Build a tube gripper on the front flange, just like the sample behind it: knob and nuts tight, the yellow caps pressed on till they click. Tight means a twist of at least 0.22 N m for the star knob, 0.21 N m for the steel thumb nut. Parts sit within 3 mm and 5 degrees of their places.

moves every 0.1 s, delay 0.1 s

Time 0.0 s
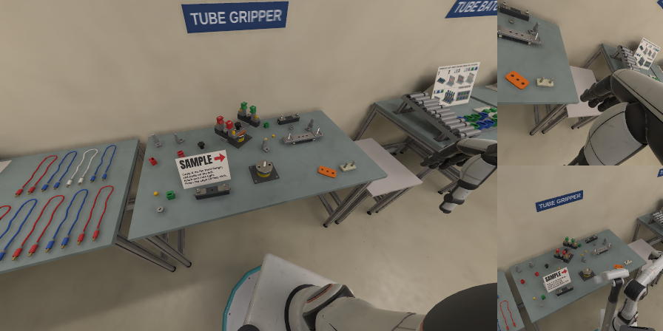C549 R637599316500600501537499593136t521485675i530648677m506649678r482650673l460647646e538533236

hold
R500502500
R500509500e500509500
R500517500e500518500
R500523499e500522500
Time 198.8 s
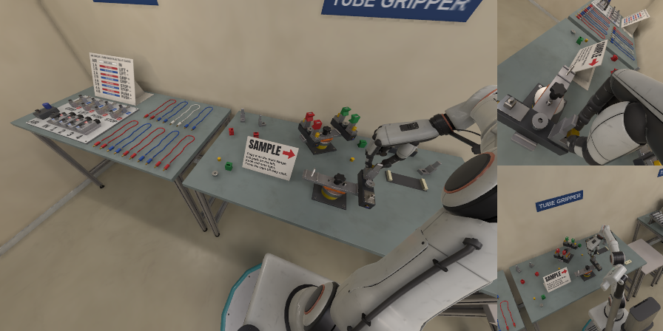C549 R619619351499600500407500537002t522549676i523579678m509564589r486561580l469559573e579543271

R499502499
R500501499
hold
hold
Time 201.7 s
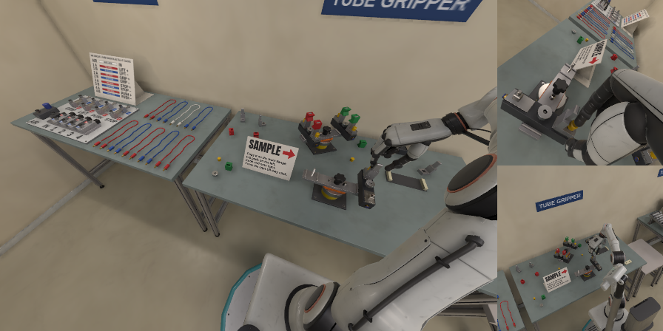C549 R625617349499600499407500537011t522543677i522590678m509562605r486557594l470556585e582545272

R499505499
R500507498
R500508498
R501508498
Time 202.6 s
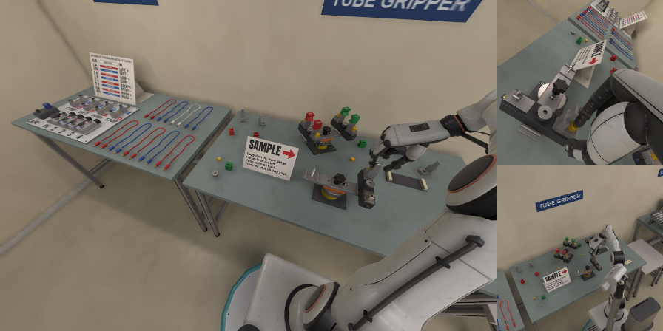C549 R625618349498600500407498537010t522543677i522588677m509562605r486557594l470556585e582545272

Ri499504501
hold
R500499499500500499500t500495500i499511501
R500497498499500499500i499512501
R500489498i499510501
R501476498i500499500
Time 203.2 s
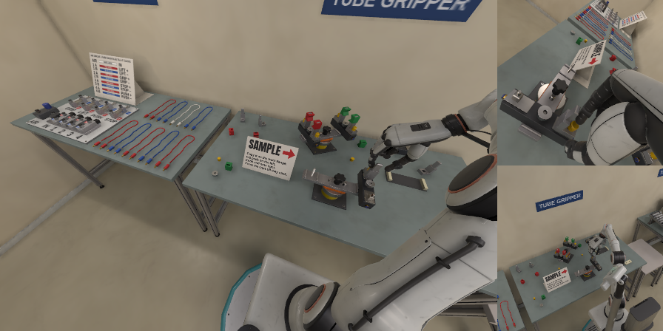C549 R625618348498600499407499537019t521539677i521597678m509562605r486557594l470556585e582544272

R500468498500499499500t500499500
R499469499i500496499
R492474501
R482482502
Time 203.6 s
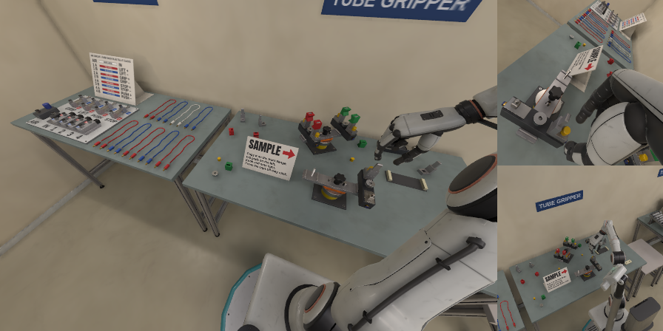C549 R625606348499600500407500536020t521538677i521596678m509562605r486557594l470556585e581544271

R470489505
R459493508500499500500
R450498511
R443501512500499500500
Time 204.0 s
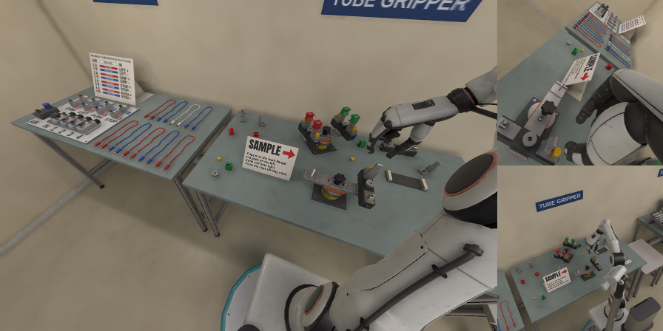C549 R613601351500600499407500536020t521538677i521595678m509562605r486557594l470556585e574541269

R437505512
R435508511501499500500
R436509512501498501500
R436509514
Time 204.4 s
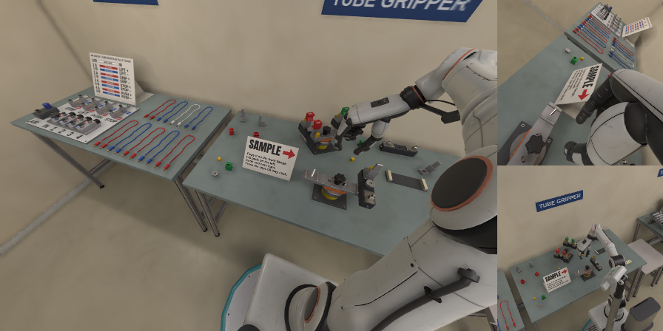C549 R587603356501600498406502535020t521538677i521595678m509562605r486557594l470556585e563536264

R436511515501499501500
R436512514502499501500
R436513513502499501500
R438513512502499501500
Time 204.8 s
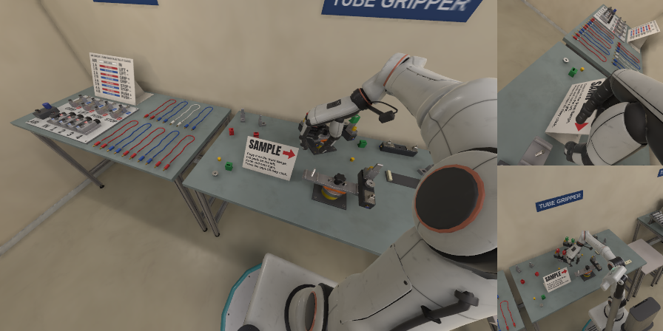C549 R558608363501600497405502532020t521538677i521595678m509562605r486557594l470556585e556534261

R437515512502499501500
R436518513502499501500
R437519514502498502500
R437520513
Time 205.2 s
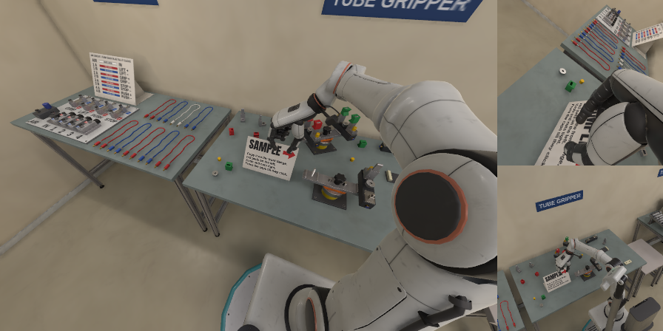C549 R531615369502600498405503531020t521538677i521595678m509562605r486557594l470556585e551535263

R439520513502499502500
R441521512502499501500
R443522512502499501500
R447522511
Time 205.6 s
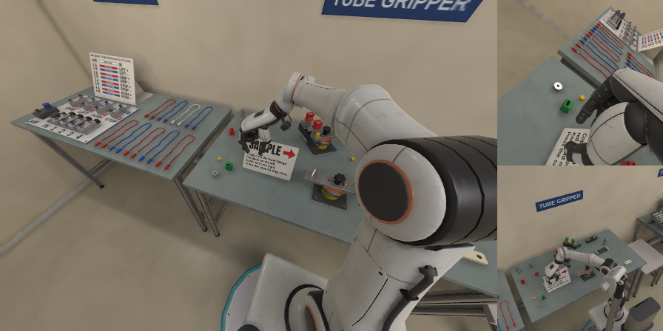C550 R504625375502600497404503528020t521538677i521595678m509562605r486557594l470556585e545537271

R453522510502499502500
R459521507
R469519506
R481518505
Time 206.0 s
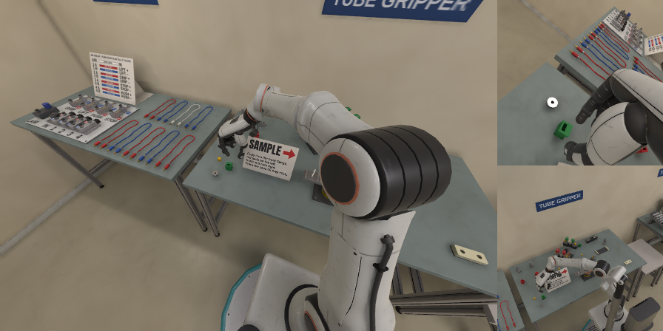C550 R484633379502600497404503527020t521538677i521595678m509562605r486557594l470556585e539541280

R491516503
R498512501
R501506500
R502502499
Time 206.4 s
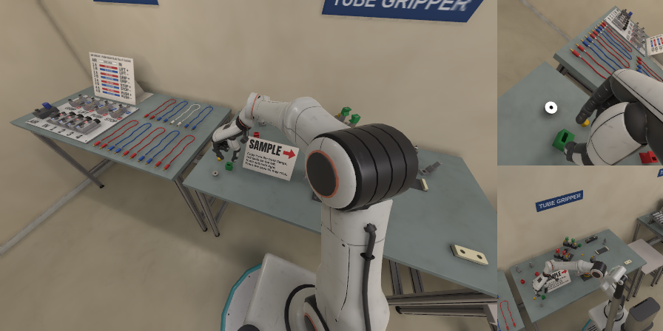C550 R477641381501600498404502527020t521538677i521595678m509562605r486557594l470556585e536544283

hold
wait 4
R501499499
hold
hold
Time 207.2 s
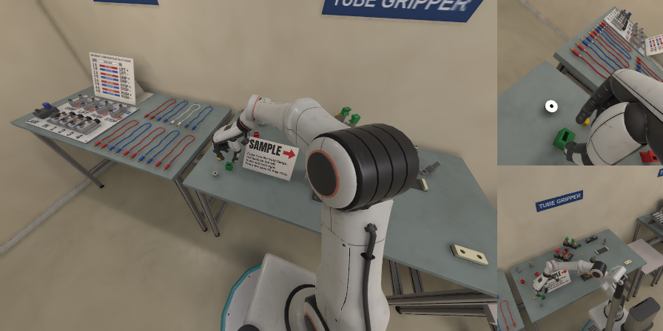C550 R477642381501600499404501527020t521538677i521595678m509562605r486557594l470556585e536544283

R501499499
hold
Rt500496500i500503500
R500503499t500492500i500508500
R500507499501501501500
R500513499
R501517498501501501500
